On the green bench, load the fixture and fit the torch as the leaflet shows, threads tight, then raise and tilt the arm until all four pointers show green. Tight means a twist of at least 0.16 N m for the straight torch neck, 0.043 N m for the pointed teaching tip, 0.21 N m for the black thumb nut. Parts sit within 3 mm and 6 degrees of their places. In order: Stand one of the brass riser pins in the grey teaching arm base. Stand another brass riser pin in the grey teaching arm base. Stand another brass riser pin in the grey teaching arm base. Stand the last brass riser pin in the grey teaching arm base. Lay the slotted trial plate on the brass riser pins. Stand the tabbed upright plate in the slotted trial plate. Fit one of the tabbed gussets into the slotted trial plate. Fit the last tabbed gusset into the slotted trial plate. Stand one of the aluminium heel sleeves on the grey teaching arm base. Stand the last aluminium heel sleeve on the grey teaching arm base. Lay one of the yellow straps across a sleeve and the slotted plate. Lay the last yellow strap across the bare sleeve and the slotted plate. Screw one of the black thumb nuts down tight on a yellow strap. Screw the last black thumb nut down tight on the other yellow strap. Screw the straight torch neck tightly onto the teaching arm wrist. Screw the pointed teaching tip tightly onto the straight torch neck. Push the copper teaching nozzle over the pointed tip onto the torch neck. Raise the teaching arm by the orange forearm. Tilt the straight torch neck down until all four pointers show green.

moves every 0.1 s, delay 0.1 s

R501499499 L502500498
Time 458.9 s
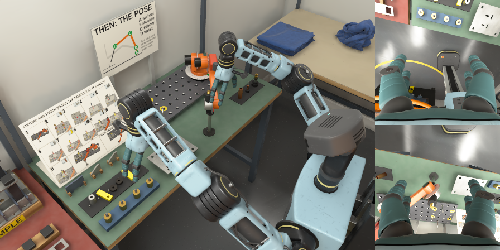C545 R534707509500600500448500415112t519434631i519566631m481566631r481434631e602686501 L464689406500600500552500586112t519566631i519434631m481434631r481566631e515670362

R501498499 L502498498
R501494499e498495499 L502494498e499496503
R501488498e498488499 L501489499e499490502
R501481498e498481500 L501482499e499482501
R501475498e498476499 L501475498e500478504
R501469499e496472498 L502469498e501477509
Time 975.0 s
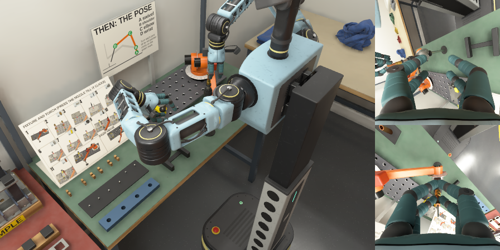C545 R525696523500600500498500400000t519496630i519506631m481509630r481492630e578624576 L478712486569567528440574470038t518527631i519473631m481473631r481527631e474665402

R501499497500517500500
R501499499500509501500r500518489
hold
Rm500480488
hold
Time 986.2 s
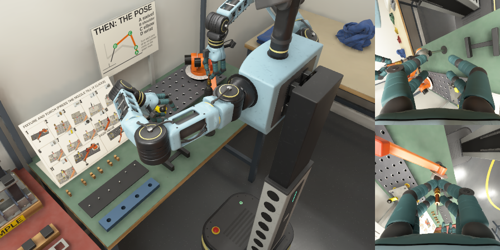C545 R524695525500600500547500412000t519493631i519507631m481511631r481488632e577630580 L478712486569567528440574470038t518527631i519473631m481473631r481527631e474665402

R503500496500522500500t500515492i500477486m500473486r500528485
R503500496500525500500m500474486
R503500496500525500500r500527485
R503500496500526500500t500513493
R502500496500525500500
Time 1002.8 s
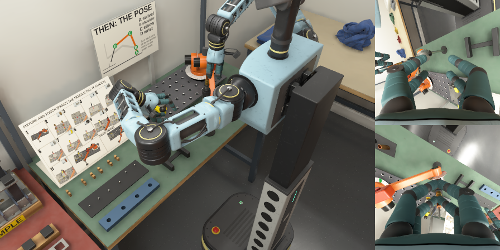C545 R525696521500600500475500403000t519495630i519506630m481505630r481495630e577623574 L478712486569567528440574470038t518527631i519473631m481473631r481527631e474665402

R501499501500495500500t500492501i500506500m500507500r500493500
R501499502500490500500t500488501i500512501m500512500r500489501
R501499504500475500500i500511502m500511501
R502499507500458500500t500494501m500510501
R501500509500446500500m500504501
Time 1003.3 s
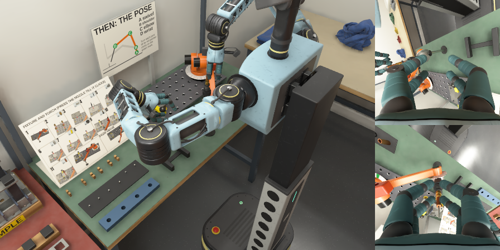C545 R525695522500600500487500401012t519485631i519514630m481513630r481487630e577624575 L478712486569567528440574470038t518527631i519473631m481473631r481527631e474665402

R501500509500444500500
R500500507500460500500
R500500503500478501500r500499500
hold
hold
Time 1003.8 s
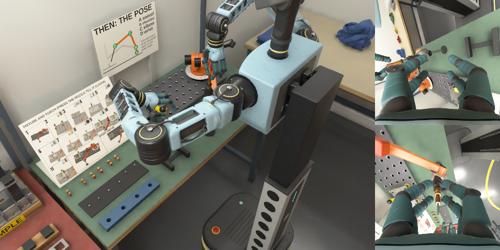C545 R524695525500600500550500413017t519483631i519516631m481518631r481484631e577630580 L478712486569567528440574470038t518527631i519473631m481473631r481527631e474665402

R502499500
hold
hold
hold
hold
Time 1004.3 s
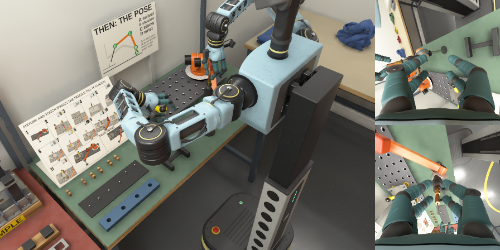C545 R524695525500600500551500414017t519483631i519516631m481518631r481483631e577630580 L478712486569567528440574470038t518527631i519473631m481473631r481527631e474665402

R503500500t500505500i500495500m500494500r500504500
R504500501500501500500
Rt500505500i500495500r500504500
Rt500505500i500495500m500494500r500504500
R502499501500501500500t500505500i500495500m500494500r500504500
Rt500505500i500495500m500494500r500504500
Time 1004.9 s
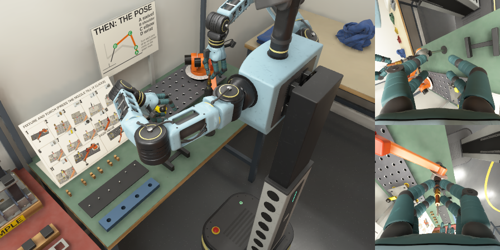C545 R525696525500600500551500414006t519489631i519511631m481512631r481487631e577630581 L478712486569567528440574470038t518527631i519473631m481473631r481527631e474665402

R501499500500502500500t500505500i500495500m500500499r500505500
R502500500500504500500t500502499i500497499m500494498r500503499
R502500499500511500500t500506497i500490495m500486494r500511495
R503501498500518500500t500511493i500482489m500477488r500519489
R503500497500523500500t500515491i500477485m500472484r500524486
